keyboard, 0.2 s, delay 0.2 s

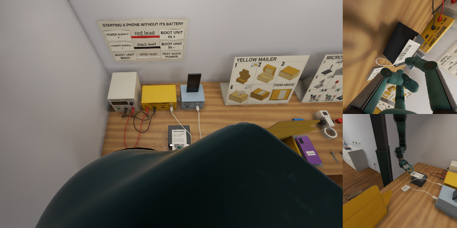R 66 719 177, -1 59 81, -2 -81 59, 32, tips 0 29 106, 19 11 152, -19 11 152. Base. Head -42 62. Camera 814, 0 88 47, 100 0 0

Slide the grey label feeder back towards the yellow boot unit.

> a7 f27 s7 k1
